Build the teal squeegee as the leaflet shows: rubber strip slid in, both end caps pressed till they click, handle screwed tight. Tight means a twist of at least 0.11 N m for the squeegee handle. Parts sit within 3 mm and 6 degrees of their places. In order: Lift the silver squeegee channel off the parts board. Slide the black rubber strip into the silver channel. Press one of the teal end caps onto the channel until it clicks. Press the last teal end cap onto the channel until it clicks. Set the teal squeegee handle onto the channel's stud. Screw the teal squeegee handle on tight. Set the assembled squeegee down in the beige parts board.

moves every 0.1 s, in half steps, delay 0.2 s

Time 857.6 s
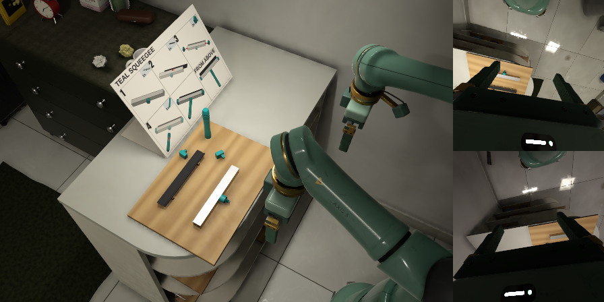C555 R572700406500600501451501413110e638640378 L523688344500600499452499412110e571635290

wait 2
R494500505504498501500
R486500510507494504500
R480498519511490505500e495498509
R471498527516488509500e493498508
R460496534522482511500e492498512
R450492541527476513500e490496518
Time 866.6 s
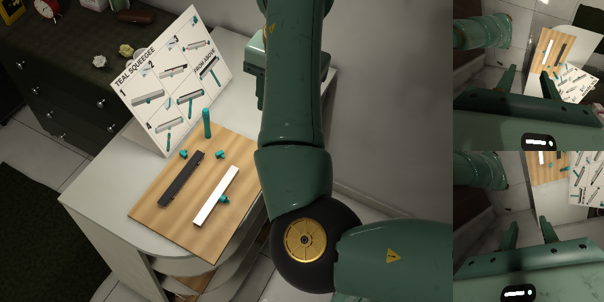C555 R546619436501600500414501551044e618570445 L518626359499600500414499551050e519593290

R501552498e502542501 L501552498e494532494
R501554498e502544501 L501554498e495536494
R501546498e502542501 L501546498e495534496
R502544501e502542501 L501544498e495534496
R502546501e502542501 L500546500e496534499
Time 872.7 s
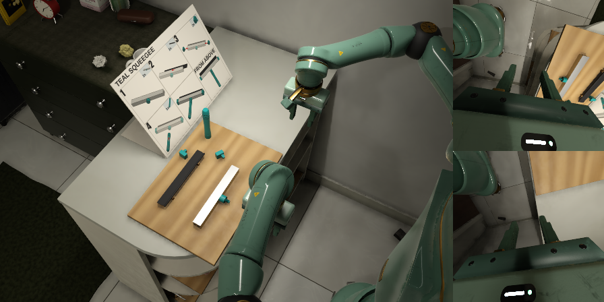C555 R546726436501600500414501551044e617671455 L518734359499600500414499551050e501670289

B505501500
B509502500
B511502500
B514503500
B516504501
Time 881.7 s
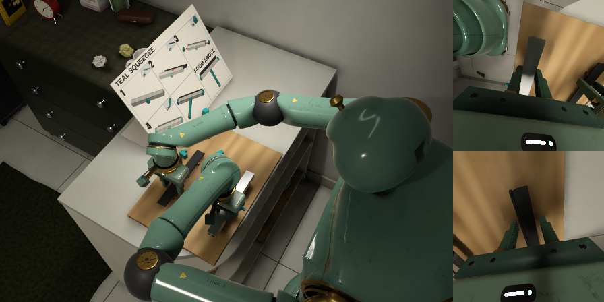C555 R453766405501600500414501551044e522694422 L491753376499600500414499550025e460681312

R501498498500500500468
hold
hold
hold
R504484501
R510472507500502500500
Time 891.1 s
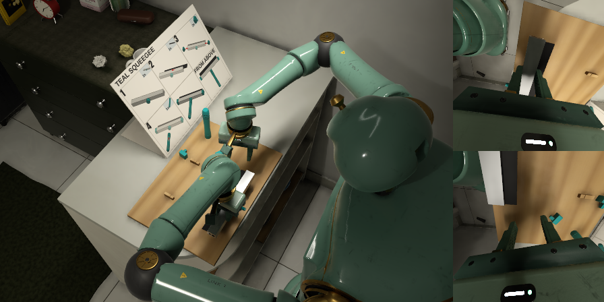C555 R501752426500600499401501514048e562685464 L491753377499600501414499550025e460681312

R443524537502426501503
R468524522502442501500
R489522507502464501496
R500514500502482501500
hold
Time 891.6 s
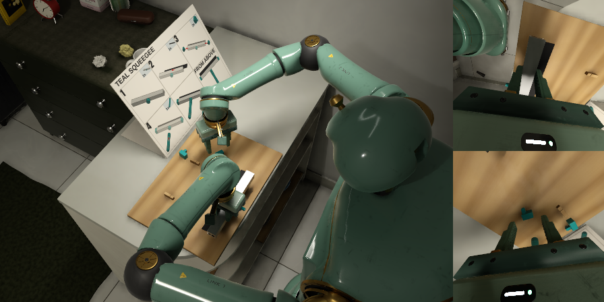C555 R486758436501600500411501454051e553683459 L491753377499600500414499550025e460681312

hold
R501500498499500502504
hold
hold
R502498501
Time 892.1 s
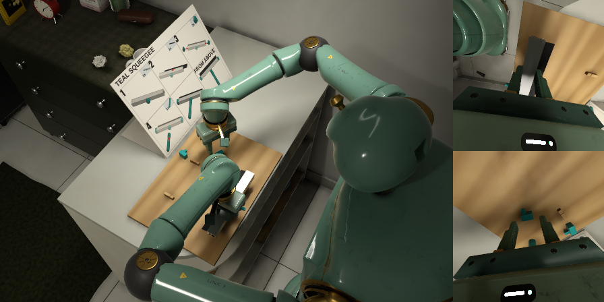C555 R486759436500600500413501450045e552684459 L491753377499600500414499550025e460681312

hold
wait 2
R502508501
R502518501501500498500
R503528503
R503532503
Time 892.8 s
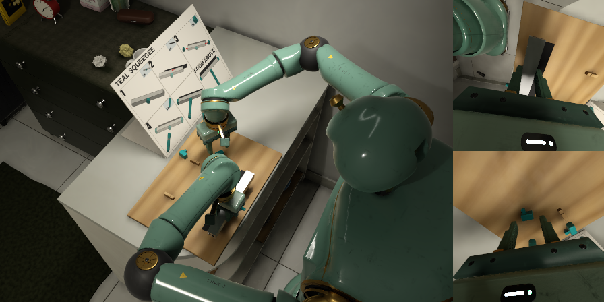C555 R486760436500600500413501450045e552684459 L491753377499600500414499550025e460681312

R503526503
R502516501
R500508500
hold
hold
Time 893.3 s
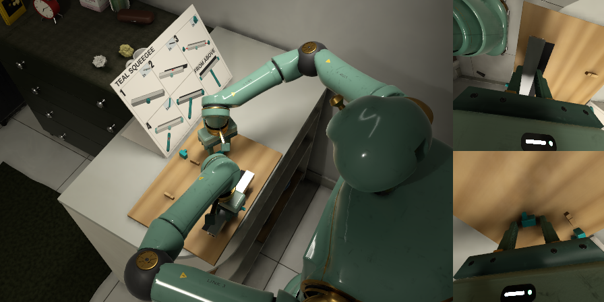C555 R487767437501600501413502450045e552688458 L491753377499600500414499550025e460681312

R503498499500500500460
R503498499500500500460
R500498500500500500463
R500498500
hold
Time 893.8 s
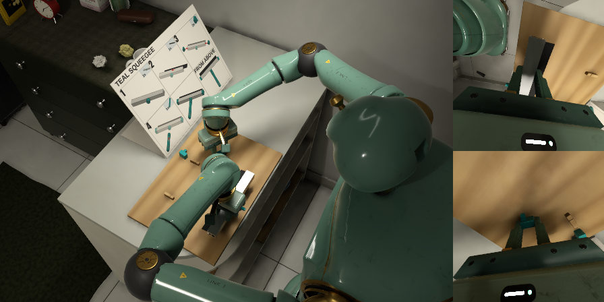C555 R487767437501600501413502450025e552688458 L491753377499600500414499550025e460681312

hold
R503488497499508502500
R506474494499518502500
R521462488500534500500
R540456479501550498500
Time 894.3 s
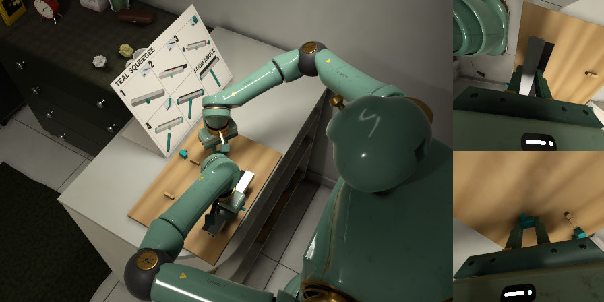C555 R487766437501600500412501453025e552688458 L491753377499600500414499550025e460681312

R569468467498560499500
R593482456498564499500
R601488452498568499500
R591488451499566497500
R566490449499564497500
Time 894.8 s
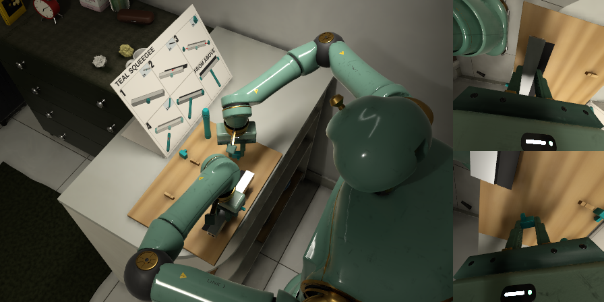C555 R503758429500600500400500500025e563685464 L491753377499600500414499550025e460681312

R539494449499558497500
R517498459499542497500
R504500474498526499500
R500500487500512500500
R501498496500504500500
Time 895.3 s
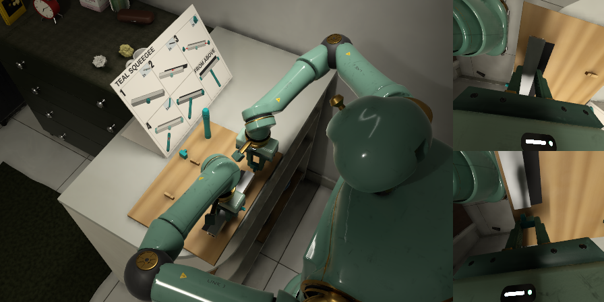C555 R514756417501600498413502549025e568689465 L491753377499600500414499550025e460681312

hold
hold
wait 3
R497500495
R494498492
R494498492
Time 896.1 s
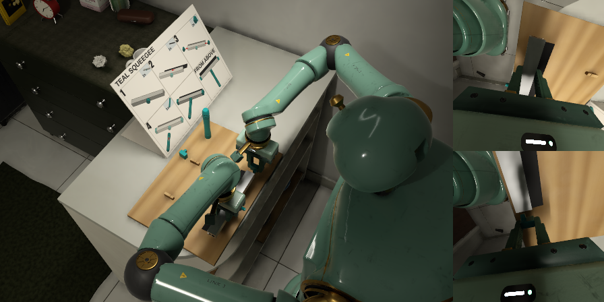C555 R514756416501600498414502550025e568689465 L491753377499600500414499550025e460681312

R496498492
R496498492
R496498492
hold
hold
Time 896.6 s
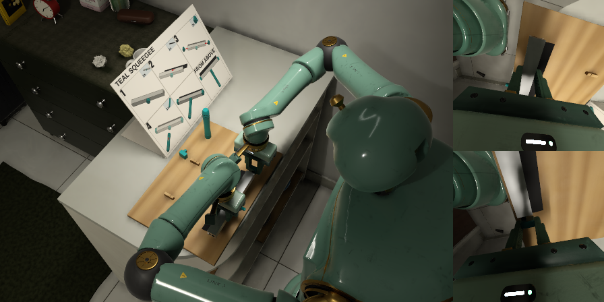C555 R513756415501600498414502550025e565689464 L491753376499600500414499550025e460681312

hold
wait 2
R497498495
R495498490
R493498487
R493498489
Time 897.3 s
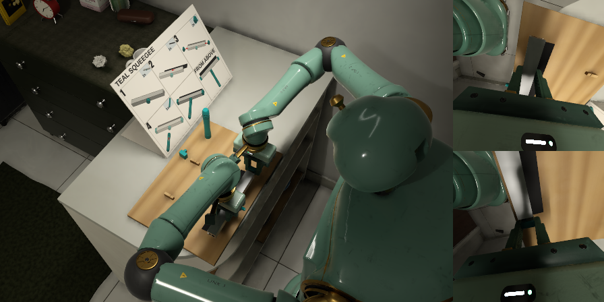C555 R512756414501600498414502550025e565689464 L491753377499600500414499550025e460681313

R496498492
hold
R501498498 L504498501
R503498503
R505500506
L502498501500502500500
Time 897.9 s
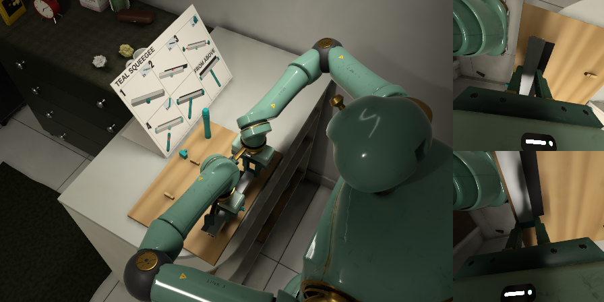C555 R511756412501600499414502550025e563689463 L491753376499600500413499550025e460681312

hold
R502500501502500501500
hold
hold
hold
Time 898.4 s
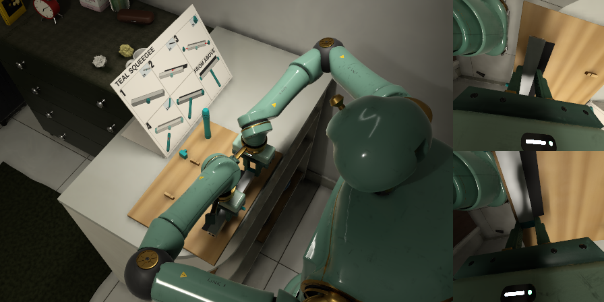C555 R512756413501600499414501550025e564689464 L491753377499600500414499550025e460681313

R500500500500500500519
hold
hold
hold
hold
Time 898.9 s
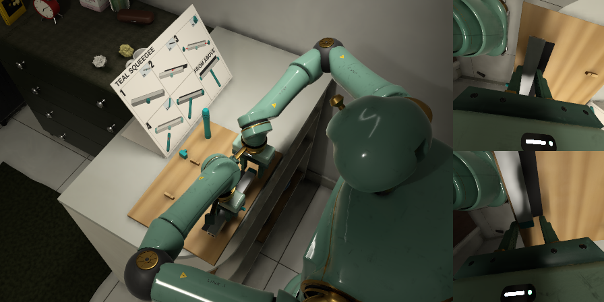C555 R512756413501600499414501550044e564689464 L491753377499600500414499551025e460681313

hold
R502492501
R503484505
R503474511
R503464516500502500500
R502448526501510498500 L500496500499496497500
R497434537503522499490 L497494501498492493500
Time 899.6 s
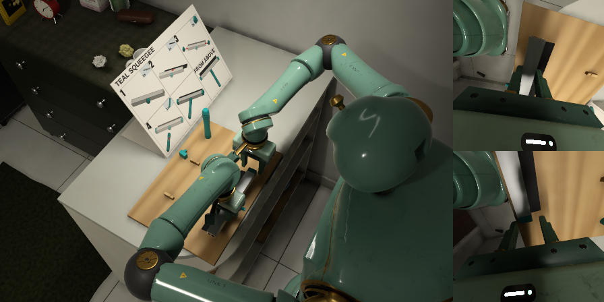C555 R512752415501600499414501550044e565688464 L491753377499600500414499551025e460681313

R489430543503540499500 L493492502494484486500
R482432545503556499500 L492490500492476479500
R471438546503574497500 L489488501488468471500
R462448541505588497500 L487484500488462465500
R452466533507600498500 L484484497490456457500
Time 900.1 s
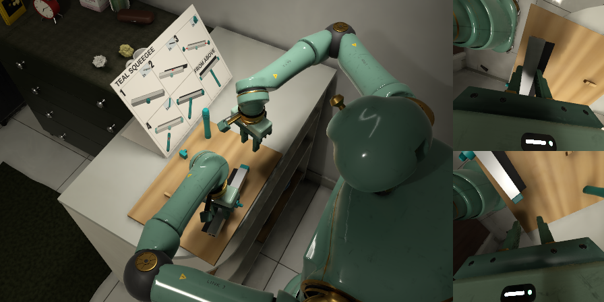C555 R508734426502600500442501581034e568678466 L489751377515599495407516534025e460681312

R446482525508608500500 L483484495494450452500
R438500518508610500500 L483484493497448449500
R431516514510610501500 L485484495501448448500
R427530507510612501500 L489482503506446447500
R427540500511612504500 L491482510512446449500
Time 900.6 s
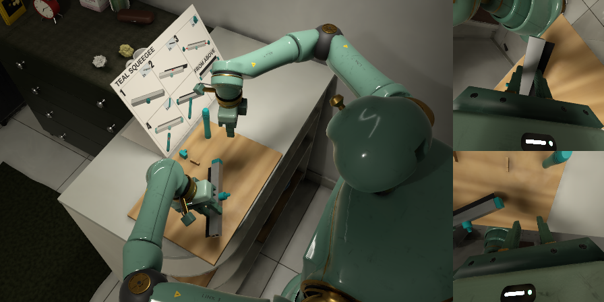C555 R493731434505600503534495594034e557679462 L485747376556583506418556493025e458688301

R430548497513612506500 L492480519517448451500e509570438
R432552498513610506500 L492478527521448452500e521590439
R431554500513610506500e439528446 L493478536525448453500e534600444
R429554499515608507500e437516439 L492476539530448457500e543600449
R432546498516600509500e442510436 L491478537533450462500e550592453
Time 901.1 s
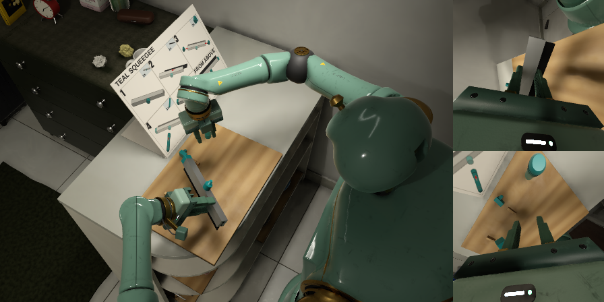C555 R477742434507600507595491528034e543687452 L482742381573552544455585474025e460702289

R439542496514592509500e445510433 L489478534534452465500e559588460
R449534497512576508500e454508433 L487480527532458472500e559580470
R458532500510560507500e459510435 L490484520527464481500
R470530501506540506500e472514447 L493486515523474488500
R481528500505524504500e483514461 L497488510517482493500e535538496
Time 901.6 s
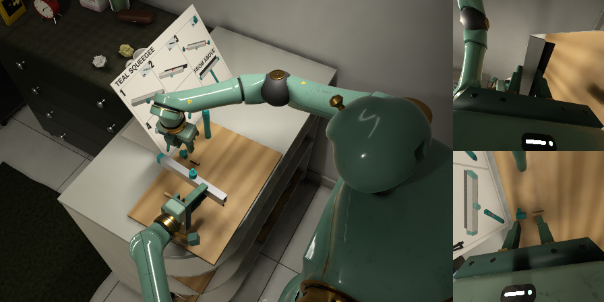C555 R460754433510599511583498444034e526691431 L478737390555511583495599491025e475728276

R489522501503510503500e490510478 L500492506510490495500e527530502
R496512501e497506491 L501496504e517518505
hold
hold
R500500500
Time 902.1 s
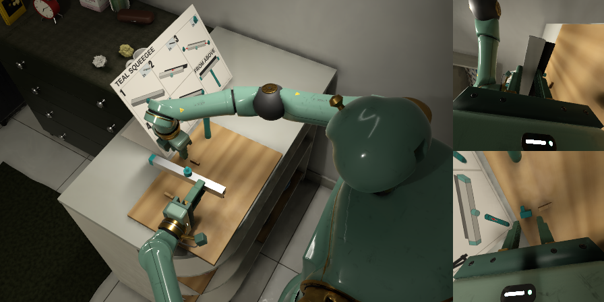C555 R458758433510599512576501435034e523693425 L477735391548502588500600498025e481733276

hold
hold
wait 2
R503508503
R505520506500502500500
R506530506
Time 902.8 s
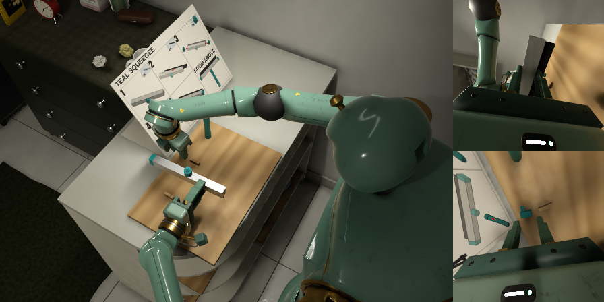C555 R457758433509599512576501435034e523693425 L477735391548502588500600498025e481733276

R505532506
R503528503
R499520502
hold
R500504500
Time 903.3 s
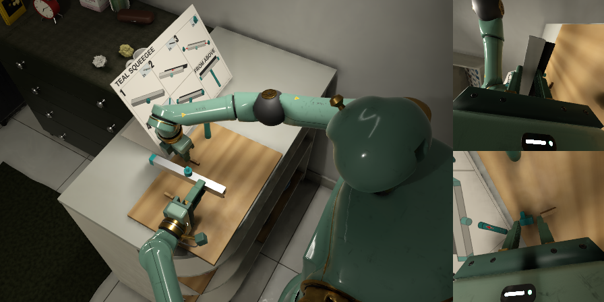C555 R458766435510599512576501435034e523697422 L477735391548502588499600498025e481733276

hold
hold
R502498501500500500466
hold
hold
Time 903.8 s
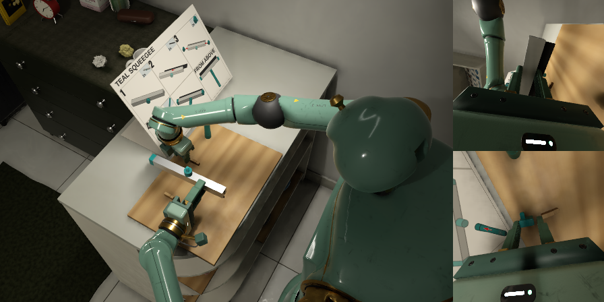C555 R458767435510599512576501435034e523697422 L477735391548502588500600498025e481733276

hold
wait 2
R499486497497496503500
R499468497491490508500 L502498501
R504444499481480513500 L508498513
R517426499471470518500 L516496528
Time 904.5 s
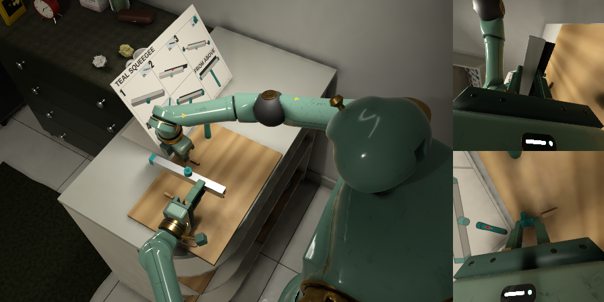C555 R458765435508599511577501436025e523697423 L477735391548502588500600498025e481733276

R537428495464460527500 L524496539
R561440485460450536500 L524496537
R586456472459444546500 L518496524
R605466459458442554500 L509496511
R613474447460442561500
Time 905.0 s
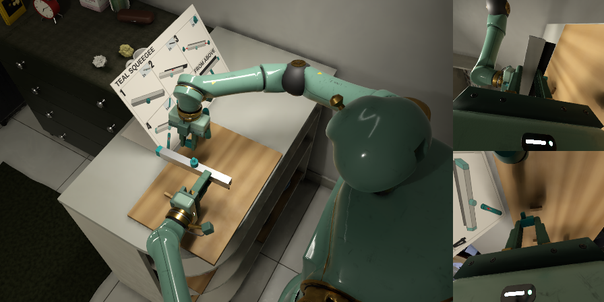C555 R469748432481596479595512470025e550698455 L482735399548502588500600498025e481734283

R611476440465446565500
R603478431470452570500
R595478423472456575500
R587478410475460580500
R577478400478466583500e614542464
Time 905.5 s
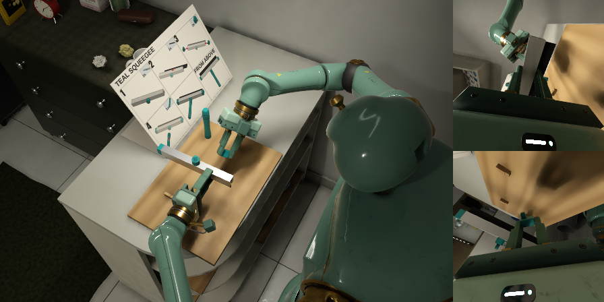C555 R494743418454568443582557501025e586709463 L482735400548502588500600498025e481734283

R551480396483476583500e582564446
R524484403484484579500 L500498500502500501500
R497486424487490567500
R478490449490496553500
R473492473493498537500
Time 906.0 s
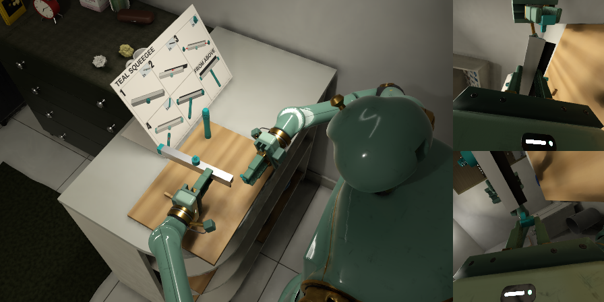C555 R507738393440517422524597503025e611722452 L482735400548502588499600499025e481735283

R480494492495500522500
R487496500499500510500
hold
hold
hold
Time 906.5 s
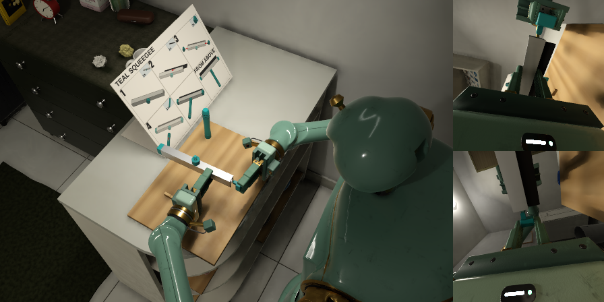C555 R502737388439499421500600499025e608735441 L482735400548501588499600499025e481735283

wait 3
R502494501497500501500
R501490503
R500492500
R498496499
R497496501
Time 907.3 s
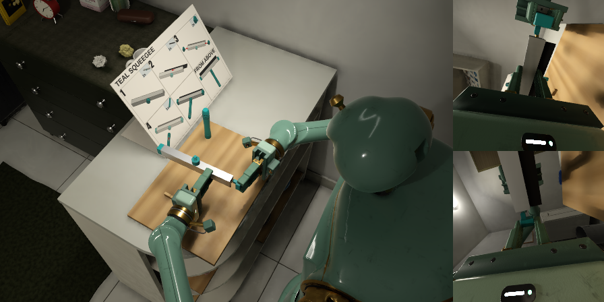C555 R502735389439498421499600498025e608735441 L482735400548501588499600499025e481735283

R495496503
R493498502
R494498500
hold
hold
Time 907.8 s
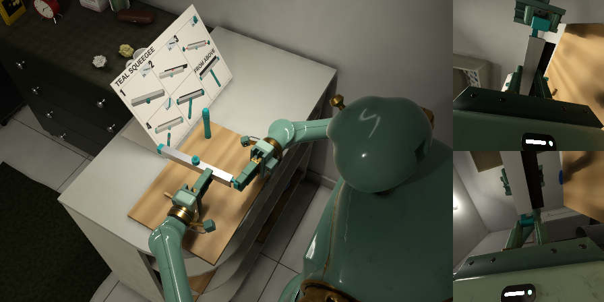C555 R501735389439498421499600498025e606736441 L482735400548501588500600499025e481735283

R500500500 L503500499
hold
hold
R500498500
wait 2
R497498501
R492498504
R490498505
R490498505
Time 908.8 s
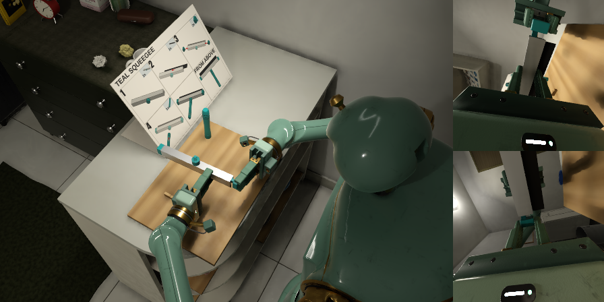C555 R500735389439498421499600498025e605736441 L482735400548501588500600499025e482735283

R493498502
hold
R503498499
R507498498
R507498498
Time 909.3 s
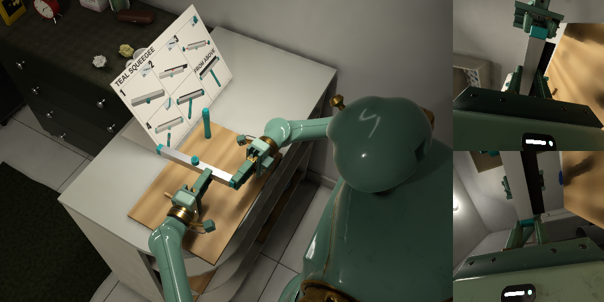C555 R498735390439498421499600498025e604736441 L482735400547501588500600499025e482735283

R507498498
hold
hold
hold
hold
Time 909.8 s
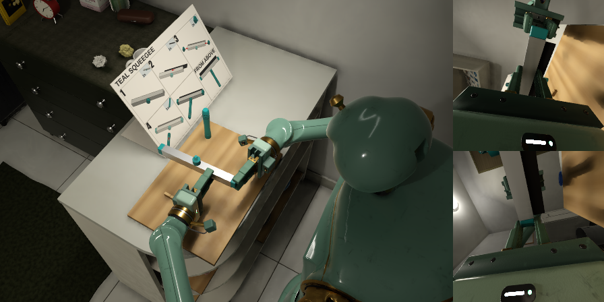C555 R499735390438498421500600498025e605736441 L483735400548501588500600499025e482735283

hold
R503498499499498502519
R500498500
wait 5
R507500504508500500506
R513500512516500503500
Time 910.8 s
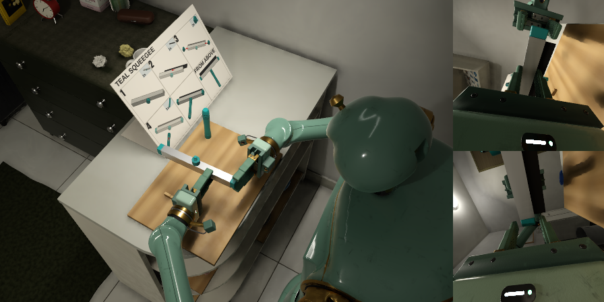C555 R499735390439498421499600498044e605736441 L482735400548502588499600499025e481735283

R518500529529498507500
R517500547545496512500
R501498563562490515500
R483496574574486517500
R468494584584478520500
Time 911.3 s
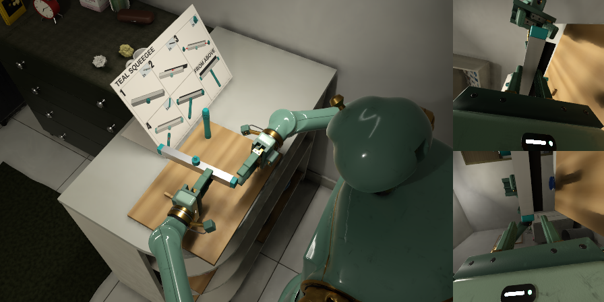C555 R502735396440511421494598519050e607729448 L482735400548501588499600499025e481735283

R460490588586470518500
R456486587586462514500
R454486588584456512500
R456486589582448507500
R457486591579444503500
